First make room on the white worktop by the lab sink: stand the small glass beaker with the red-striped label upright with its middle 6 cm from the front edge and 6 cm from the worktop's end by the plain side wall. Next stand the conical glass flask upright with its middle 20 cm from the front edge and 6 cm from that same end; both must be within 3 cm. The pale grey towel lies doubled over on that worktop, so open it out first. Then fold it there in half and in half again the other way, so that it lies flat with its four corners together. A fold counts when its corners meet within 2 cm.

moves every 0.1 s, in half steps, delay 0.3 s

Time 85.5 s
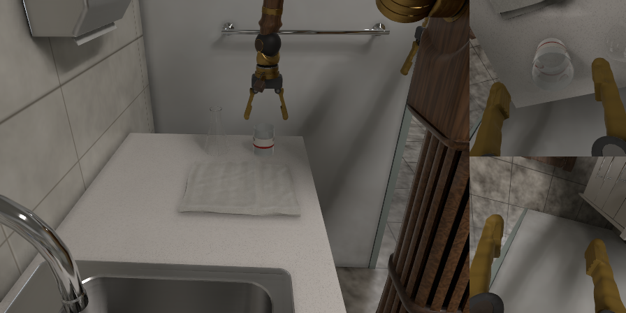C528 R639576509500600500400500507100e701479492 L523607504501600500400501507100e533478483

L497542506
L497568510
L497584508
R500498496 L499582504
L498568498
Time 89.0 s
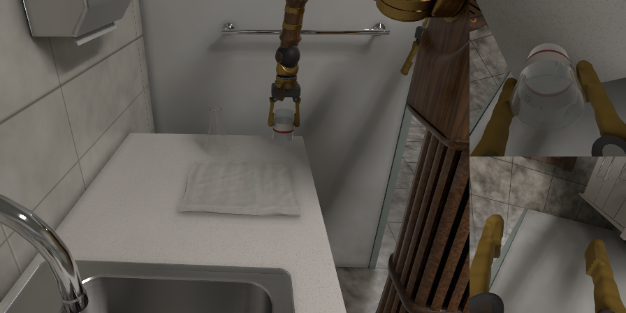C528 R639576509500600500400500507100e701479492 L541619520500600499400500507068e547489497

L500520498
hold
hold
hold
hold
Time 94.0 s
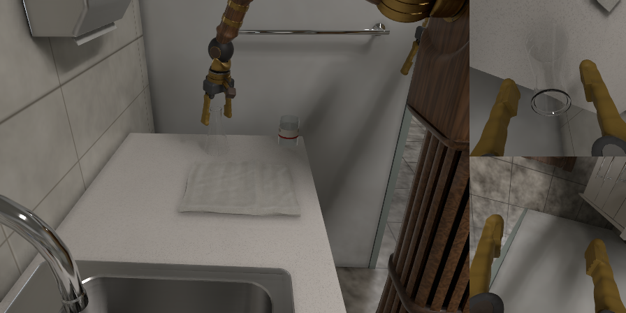C528 R639576509500600500400500507100e701479492 L485611512491599510424500435075e522491478

L498496496500500500460
L498494496500500502477
hold
hold
hold
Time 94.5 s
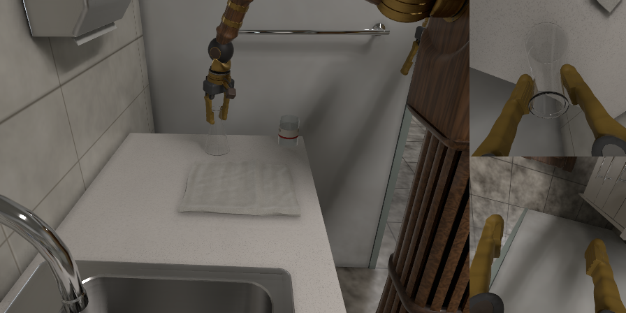C528 R639576509500600499400500507100e701479492 L485611512492599510424500435033e522491478

L502478498
L510462503
L532456518
L557462533
L576474547
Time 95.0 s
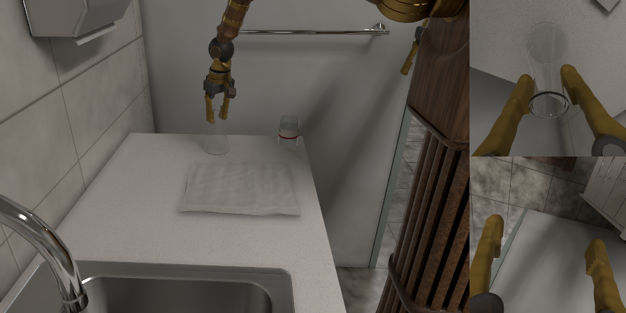C528 R639576509500600499400500507100e701479492 L486610512491599510424500435032e522490478

L587484552
L589492553
L583498548
L563514537502500498500
L539528521
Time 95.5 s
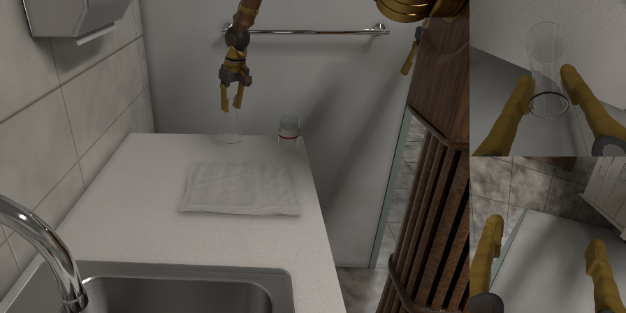C528 R639576509500600499400500507100e701479492 L498604521490599510424499435032e531484484

L517536508
L504532500500500500533
L500518496
L499506494
hold
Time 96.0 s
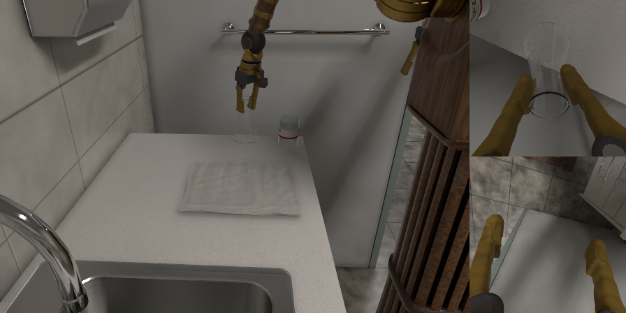C528 R639576509500600500400500507100e701479492 L509609527491599510424500435032e539486491

L497498494
hold
hold
hold
L509490477500496500500
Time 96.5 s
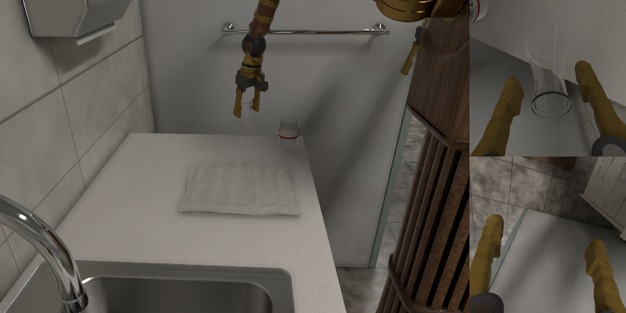C528 R639576509500600500400500507100e701479492 L509611527491599510424500435066e538488492

L523484455500492498500
L539476425498488498500
L546474402496484497534
L535480391495476495500
L513492390495468495500
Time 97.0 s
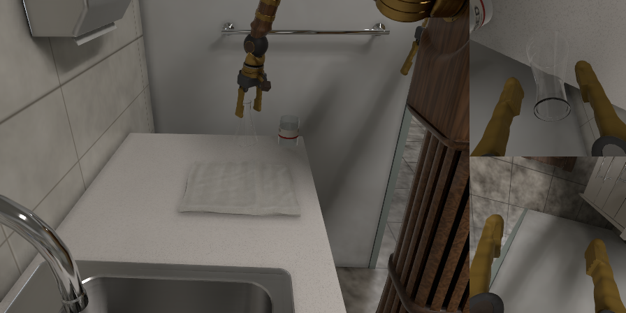C528 R639576509500600499400500507100e701479492 L511610524492599510426500433066e538486491

L487506393495460493500
L467518395495454493500
L455524399495452493500
L451526401495452493500
L449528401495452493500
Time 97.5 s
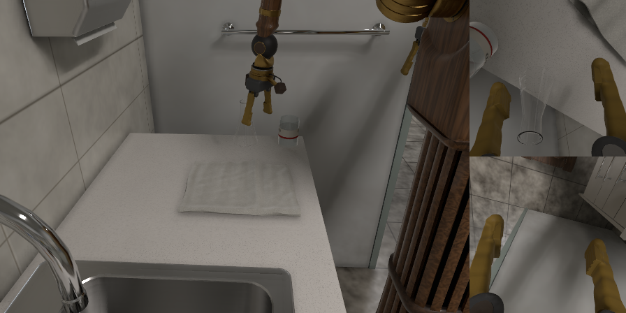C528 R639576509500600499400500507100e701479493 L517608506494600506438501422100e533479484

L448532402495452493500
L443540400497456494500
L441550398498460496500
L441562400498466500500
L446566408498472500500
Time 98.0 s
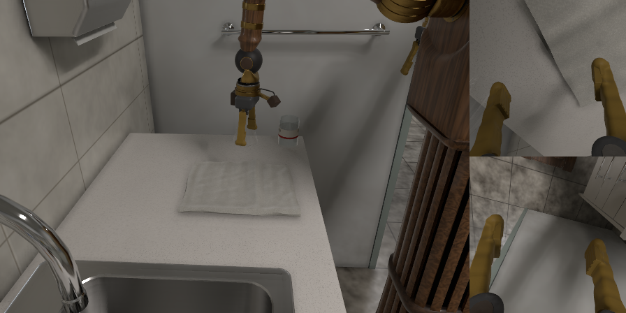C528 R639576509500600499400500507100e701479492 L507615484499600501471501404100e520484473

L459564431500480502500
L472552455500488502500
L485532474
hold
L495500493
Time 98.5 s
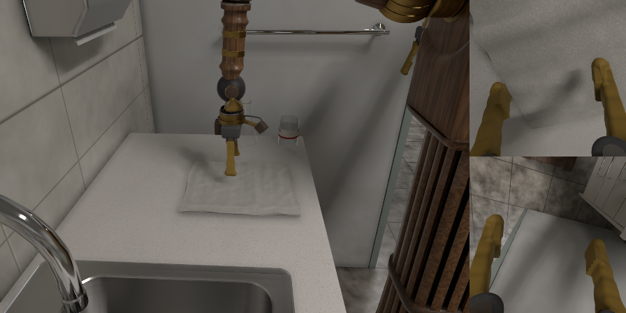C528 R639576509500600499400500507100e701479492 L498627468501600500490500400100e508497460

hold
hold
hold
hold
hold
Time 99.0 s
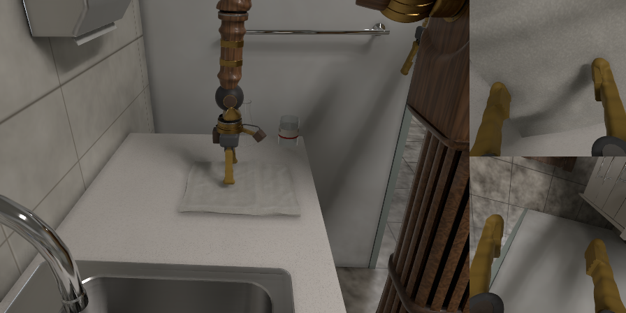C528 R639576509500600500400500507100e701479492 L496632466500600500493500400100e507502458

L498494496
hold
hold
hold
hold
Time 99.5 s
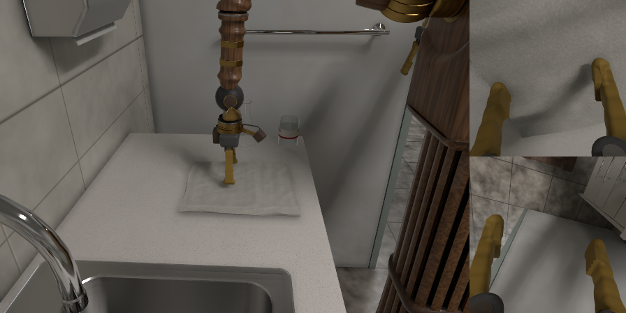C528 R639576509500600499400500507100e701479492 L496632466500600500493500400100e507502458

L495496495
L495500495
L497504494
L497506494
L496506497
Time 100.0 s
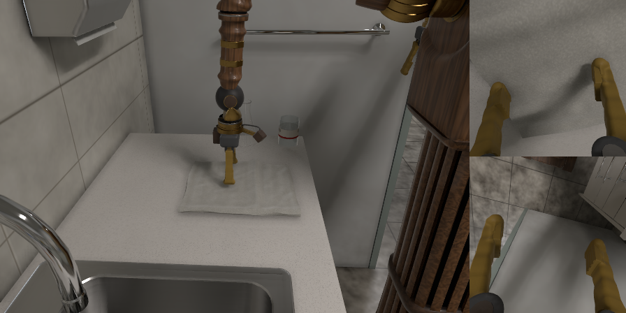C528 R639576509500600499400500507100e701479492 L496632466500600500493500400100e507502458

L496506497
L496504497
L497504494
L497506494
L497506494
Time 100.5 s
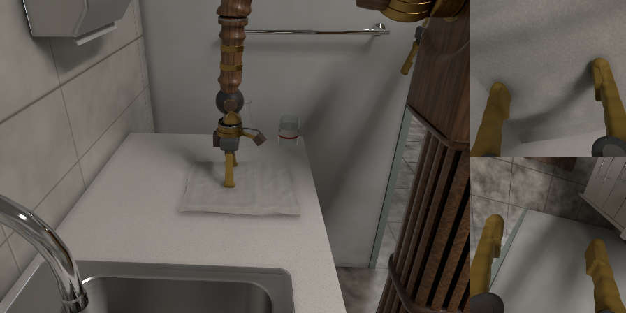C528 R639576509500600499400500507100e701479492 L496635466500600499493499400100e507505458

R501500496 L499494494
hold
hold
L495494495
hold
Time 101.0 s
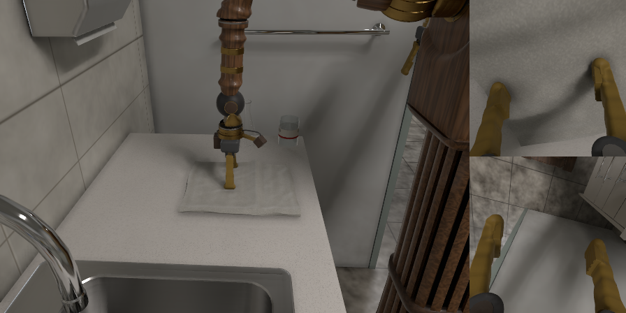C528 R639576509500600500400500507100e701479492 L497636466500600500493500400100e506506458

hold
hold
L493496495
L494496499
L496498515
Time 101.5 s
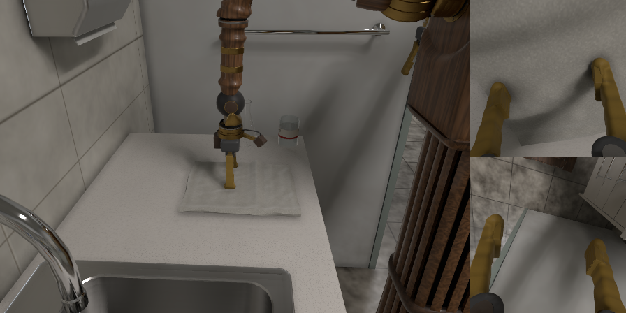C528 R639576509500600499400500507100e701479492 L497636466500600500493500400100e506506458

L498498532
L500498552
L504498564
L504500568
L505500570
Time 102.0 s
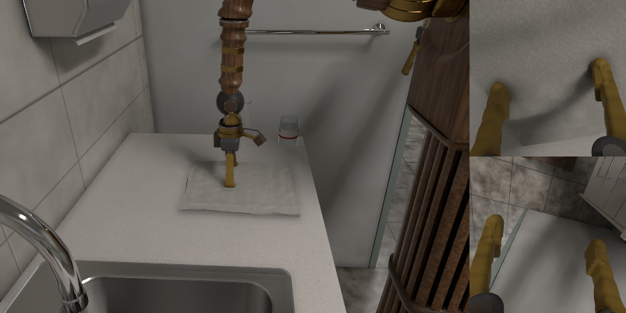C528 R639576509500600500400500507100e701479492 L497636469500600500493500400100e507506460

L505500570
L505500570
L506500564
L505498554
L502488536
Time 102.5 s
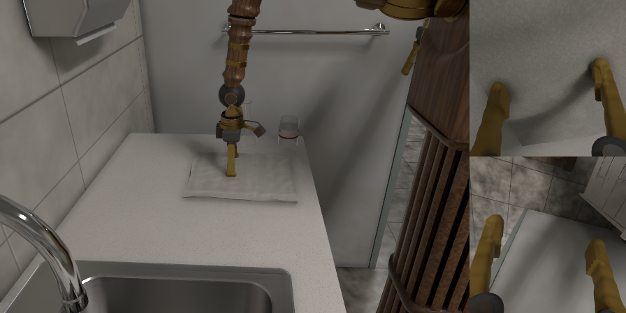C528 R639576509500600500400500507100e701479492 L497636483500600500493500400100e514507472

L500478518
L507464511
L518454514502500502490
L533450520503500510460
L543454525504500520460
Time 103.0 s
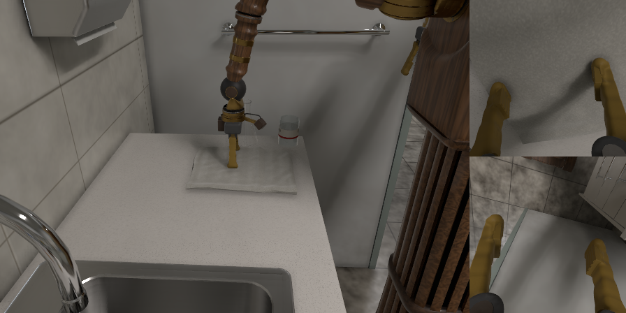C528 R639576509500600499400500507100e701479492 L498634493500600500493500400100e519507480

L550466528506500532466
L552478528509502539500
L554486528509502543500
L553490524509502543500
L549498518509502539500
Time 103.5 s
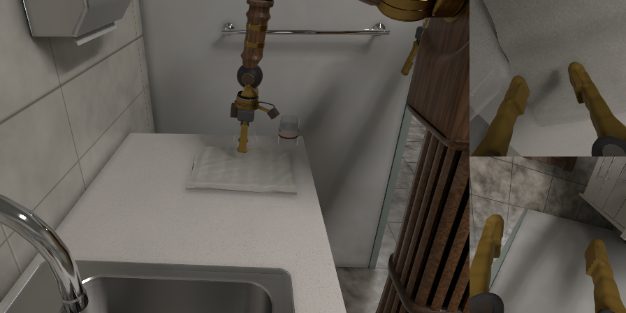C528 R639576509500600499400500507100e701479492 L507626498489599503492502400050e524498483

R500498496 L542506513506500532500
L529520506505500522500
L520528500
L509524495
L503514494
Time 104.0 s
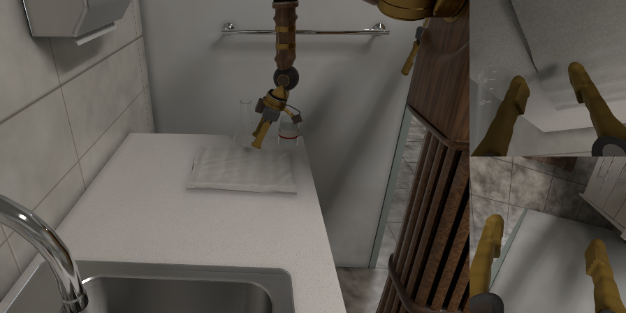C528 R639576509500600500400500507100e701479492 L517626504463592509490506401050e535498493

hold
hold
hold
hold
hold
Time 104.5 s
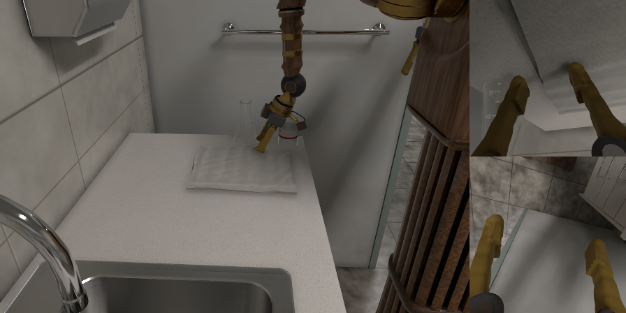C528 R639576509500600500400500507100e701479492 L519630505460591510490506401050e539504496

hold
L495498491
hold
hold
L495498491
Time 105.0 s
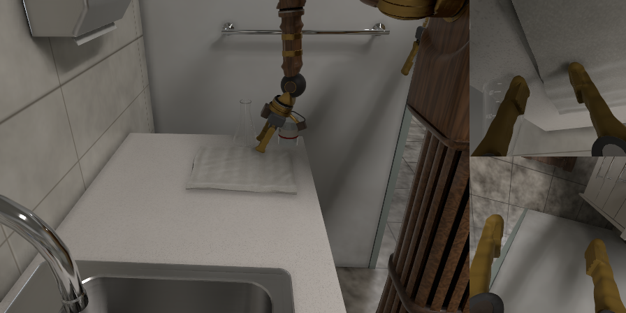C528 R639576509500600499400500507100e701479492 L519630505460591510490506401050e539504496

hold
hold
L497500490498500500497
L495504489496498500500
L495508489494498501500
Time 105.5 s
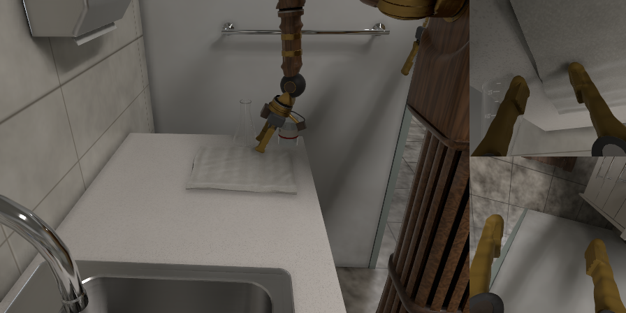C528 R639576509500600499400500507100e701479492 L519630505460591510490506401050e539504496

L495508489494496501500
L494508487492496501500
L494508485
L494510485494498503500
L494510487
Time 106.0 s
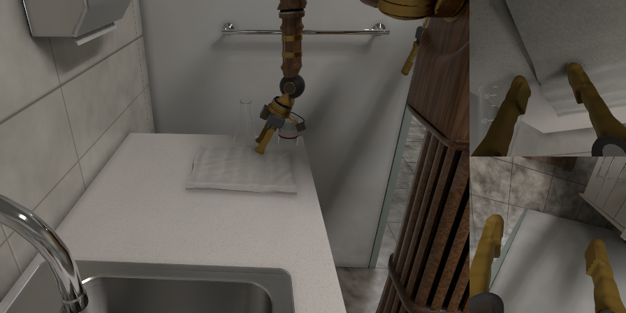C528 R639576509500600499400500507100e701479492 L519631504460592507491504400047e540504497

L495508491
L497508490498498500500
L497508490
L497510490
L497510490
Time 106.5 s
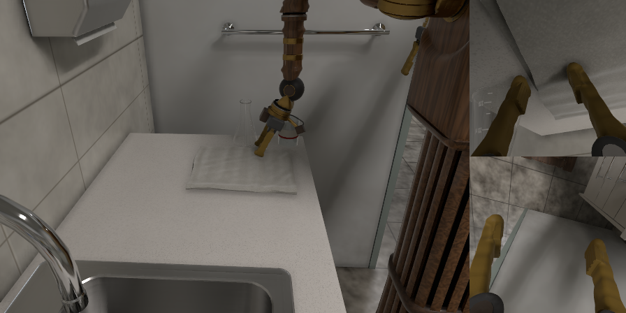C528 R639576509500600499400500507100e701479492 L518633504459591504493501400047e543507499

L497510490
R501500496 L497496490
hold
hold
hold
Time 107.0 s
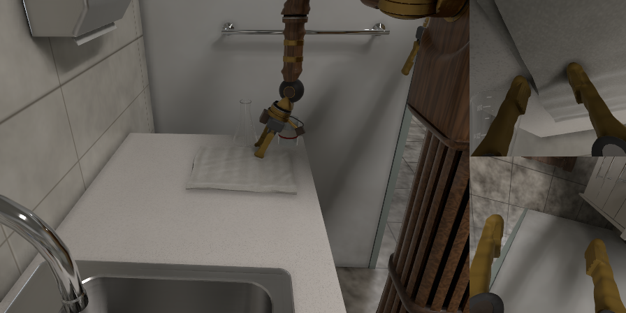C528 R639576509500600500400500507100e701479492 L518635504459591503493500400047e544508499

hold
hold
L494500487504500501500
L496498484508500501485
L495498478508500499500
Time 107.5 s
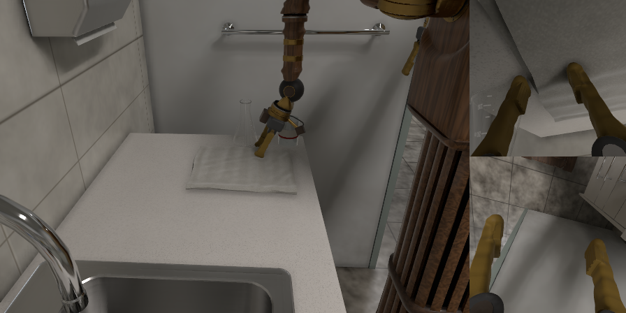C528 R640576509500600499400500507100e702479492 L518634504460591503493500400047e544508499

L495498474506500499472
L495500474
L497502476500500500490
L498502480500502500491
L496502482500500500494
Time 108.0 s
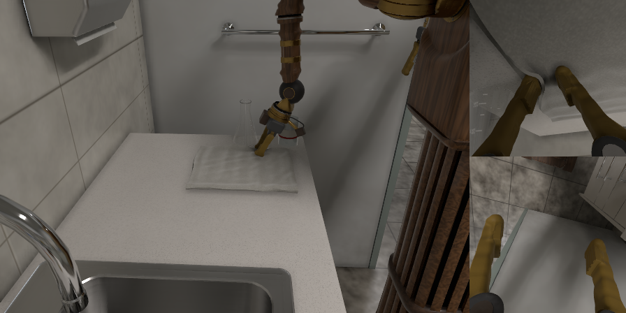C528 R640576509500600500400500507100e702479492 L518634501460591507493505400017e539508496

hold
L496498486
L496492482
L495484476
L495486478498500502490
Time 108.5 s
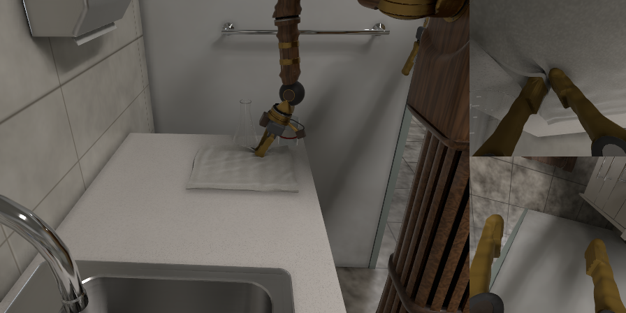C528 R640576509500600499400500507100e702479492 L518635499460591507493505400006e536508494

hold
hold
hold
L497498492500500500500
hold
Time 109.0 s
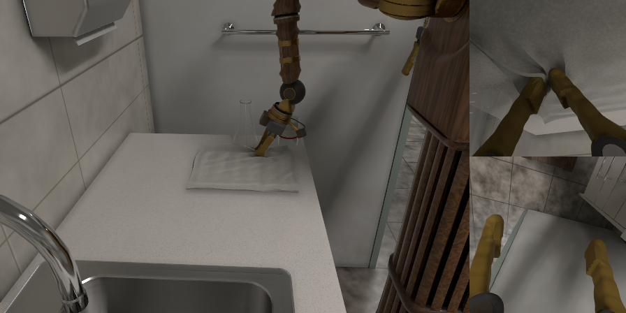C528 R640576509500600500400500507100e702479492 L518633497460591507493505400005e535507493

L497498492
hold
hold
hold
hold
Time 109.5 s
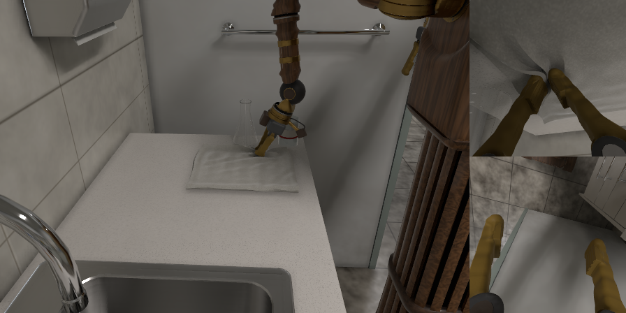C528 R640576509500600500400500507100e702479492 L518633497460591507493505400004e534507493

hold
hold
hold
hold
hold
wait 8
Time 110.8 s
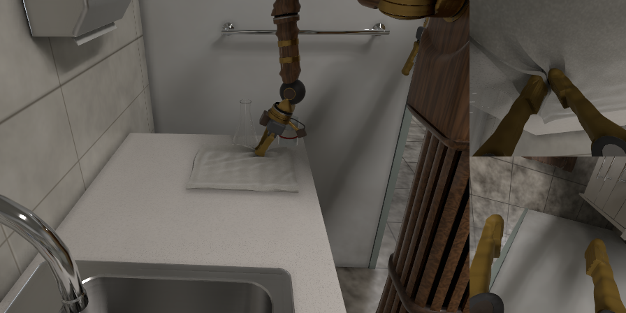C528 R640576509500600499400500507100e702479492 L518633497460591507493505400004e534507493

hold
hold
hold
hold
hold
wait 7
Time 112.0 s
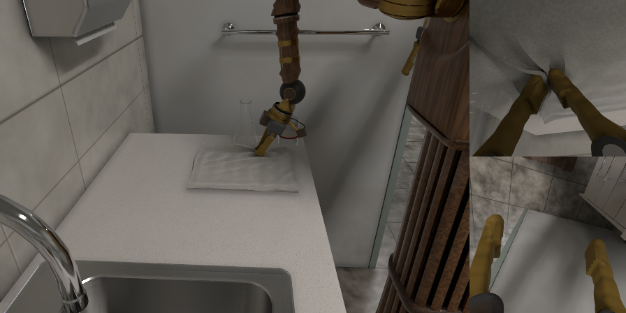C528 R640576509500600499400500507100e702479492 L518633497460591507493505400004e534507493

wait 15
L497508492
L497516492
L498516496
L498510500
L499504506
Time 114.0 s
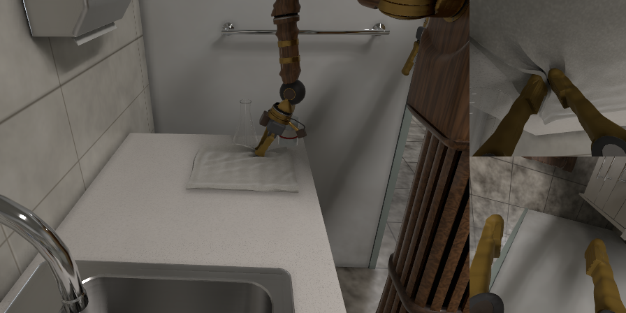C528 R640576509500600499400500507100e702479492 L518633497460591507493505400004e534507493

L497500506
L494490497506500499500
L490480481512500499500
L483478460524500495500
L478482440535502494500
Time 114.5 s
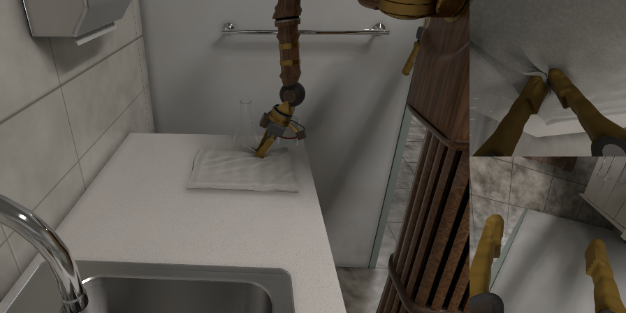C528 R640576509500600500400500507100e702479492 L518635498460591507493505400004e536509494

L475488425541502491500
L475490412539502489500
L475490398533502490500
L478490386525502493500
L483488375518502496500
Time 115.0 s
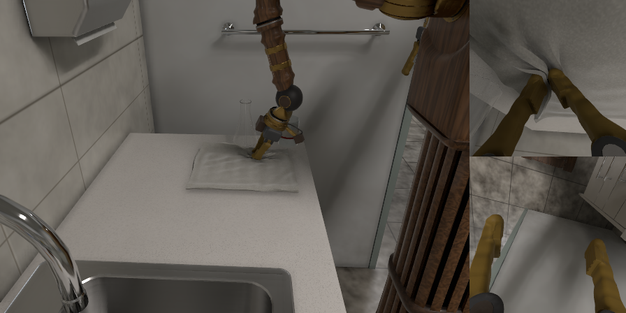C528 R640576509500600499400500507100e702479492 L515632489464590524493523403004e519508479

L488488369
L491490364
L495492364
L497496361
L499498361
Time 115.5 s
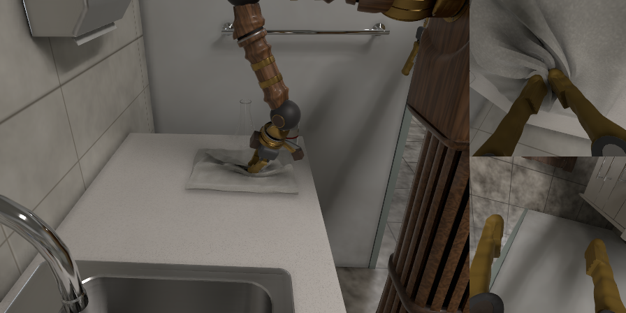C528 R640576509500600499400500507100e702479493 L511630466468587538493537407004e504512453

L497500361498500500500
L499500363496500499500
L500502367492500497500
L500504371487502494500
L502504373483502492500
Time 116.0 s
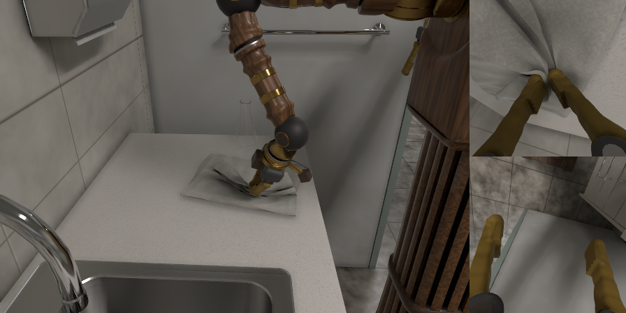C528 R640576509500600499400500507100e702479492 L511630438468587537493537407004e501516441

L501504377481502492500
L501504395485502494500
L500504419487502496500
L500502450
hold
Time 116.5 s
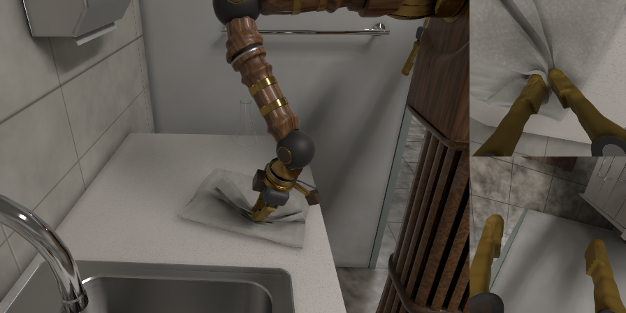C528 R640576509500600499400500507100e702479492 L512630413473592529493528404004e500519428

hold
hold
hold
hold
hold
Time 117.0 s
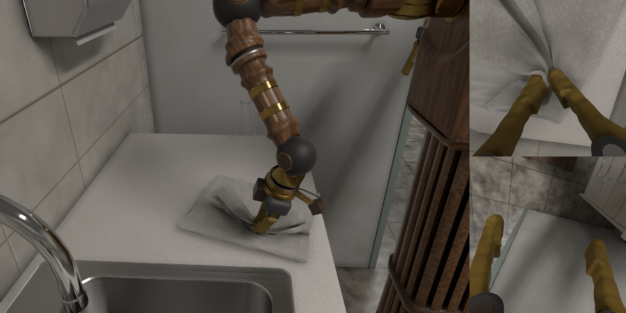C528 R640576509500600499400500507100e702479492 L512630405474593525493524403004e500520424

L498504498
hold
L500504500
hold
L500502498
L498502498
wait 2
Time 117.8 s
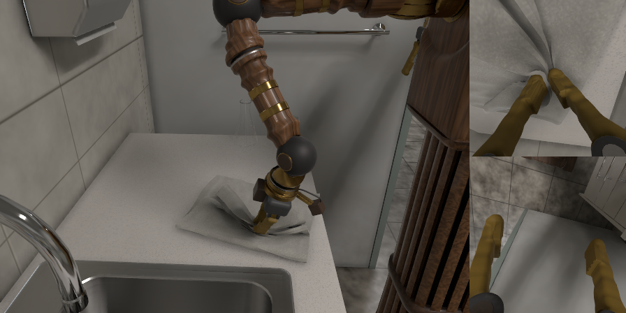C528 R640576509500600500400500507100e702479492 L512631405474593525493524403004e500520423

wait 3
L500480502496502502500
L503458510491506505500
L509438525485510508500
L517434540481514510500
L528448563481518512500
L536468580484524514500
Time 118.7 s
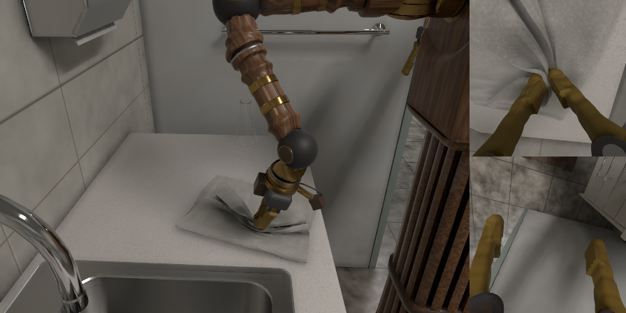C528 R640576509500600500400500507100e702479492 L512627406473594523491521403004e500519427

L544492593488526514500
L546508595490526513500
L543524587493520509500
L540536578
L536548566498506500500
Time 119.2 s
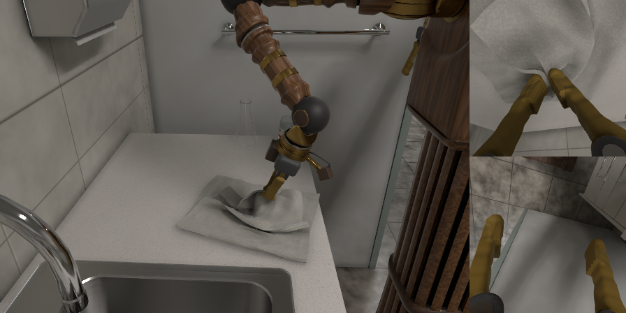C528 R640576509500600500400500507100e702479492 L519619421468593516476508403004e503516449

L532554561
L526556549e494528470
L521552540e507538509
L513546525e518540544
L512540517
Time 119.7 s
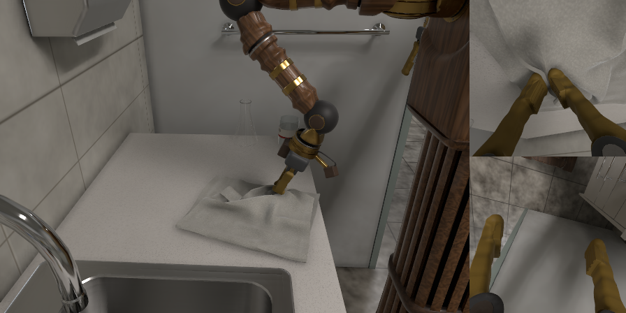C528 R640576509500600499400500507100e702479492 L526627437466593516469505405004e503518447

L507528505
L504516500
hold
hold
hold
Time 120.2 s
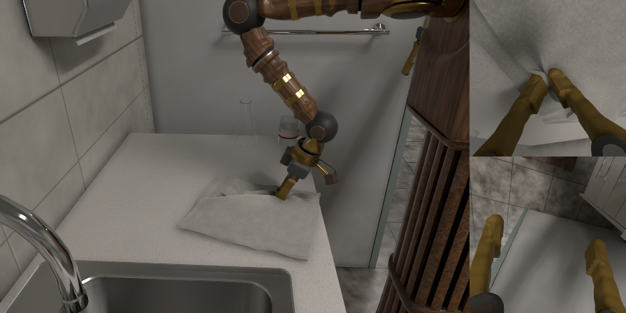C528 R640576509500600499400500507100e702479492 L528635442466593516469505405004e504526450

hold
L487504508500496500500
L472506522500492500500
L452506538500488500500
L439504548502482502500
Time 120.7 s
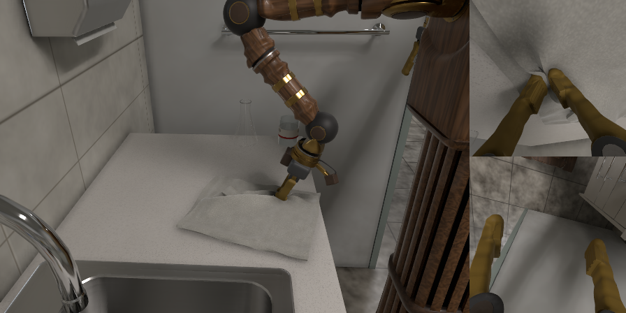C528 R640576509500600499400500507100e702479492 L528635442466593516469505405004e505526450

L430504553502480502500
L426502555502478502500e501464524
L424500556502476502500
L415498563502476502500
L413498561502476502500
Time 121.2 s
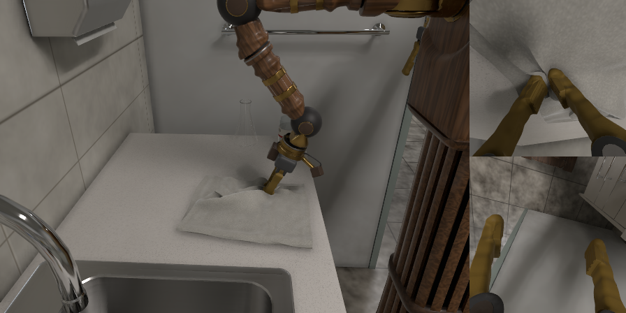C528 R640576509500600499400500507100e702479492 L520636450464593511479504402004e502520441

L417498559502476502500
L422498554502476502500e517480554
L426500554502478502500
L435500548502480500500
L448500539502484500500
